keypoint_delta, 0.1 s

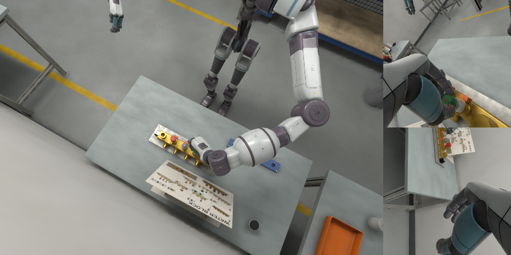R -422 952 901, -47 87 -17, 35 1 -94, 48, tips 22 24 153, 30 92 155, 6 92 154. L 45 1080 211, -18 98 -6, 54 4 -84, 16, tips 21 -39 153, 34 -75 155, 8 -76 154. Camera 1219, 2 95 30, 100 -2 0

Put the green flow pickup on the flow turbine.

R500500500t500500500i500500500 L500506500492499513508501487t503475491i498514495m500512495
